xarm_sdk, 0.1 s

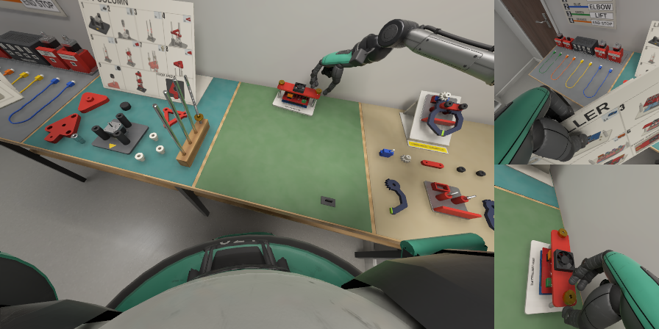R 595 -317 946, 4 2 -100, 83 55 4, 32, tips 15 24 124, 24 70 126, 6 70 125, -10 40 66, -21 39 60. L 344 626 1323, 7 -27 -96, -79 -60 11, 0, tips 15 -35 124, 21 -48 125, 4 -48 124, -12 -46 121, -27 -48 109. Base. Head -6 56. Camera 108 -7 1313, 48 -6 -87, -10 -99 1
right.set_servo_cartesian([595.3, -316.8, 945.7, 177.5, 0.4, 123.4])
right.set_gripper_position(281)
right.move_thumb(15.1, 23.5, 124.3)
right.move_index(24.0, 70.4, 125.6)
right.move_middle(5.8, 70.1, 125.5)
right.move_ring(-10.0, 40.1, 65.8)
right.move_little(-21.5, 39.3, 59.7)
left.set_servo_cartesian([343.6, 625.6, 1322.9, 173.5, -15.0, -51.3])
left.set_gripper_position(0)
left.move_thumb(14.9, -35.4, 124.5)
left.move_index(20.7, -48.0, 124.9)
left.move_middle(3.9, -47.6, 124.0)
left.move_ring(-12.2, -46.4, 121.1)
left.move_little(-27.4, -48.1, 109.2)
base.move(0.0, 0.0, 0.0)
head.move(-5.8, 55.6)

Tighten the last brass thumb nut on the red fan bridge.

right.set_servo_cartesian([596.5, -316.3, 942.8, 177.1, 0.1, 145.2])
right.move_thumb(14.4, 23.1, 124.3)
right.move_index(23.6, 70.6, 125.0)
right.move_middle(5.8, 69.8, 125.5)
right.move_little(-21.3, 39.3, 59.9)
left.set_servo_cartesian([343.6, 625.4, 1323.8, 173.6, -15.0, -51.3])
left.set_gripper_position(4)
left.move_thumb(15.1, -59.3, 115.4)
left.move_index(18.7, -29.0, 114.9)
left.move_middle(4.4, -43.5, 121.8)
left.move_ring(-11.1, -43.4, 119.4)
left.move_little(-27.1, -48.3, 108.8)
